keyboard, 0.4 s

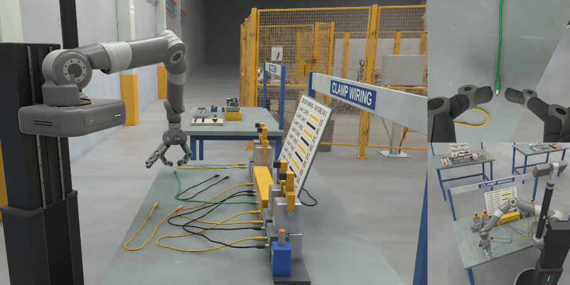R -180 515 1775, -1 100 0, -98 -1 -21, 18, tips 0 -21 158, 30 125 157, 0 19 160, -30 125 157. Base. Camera 1409, 0 22 97, 100 0 0

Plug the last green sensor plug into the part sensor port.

> d1 f35 s7
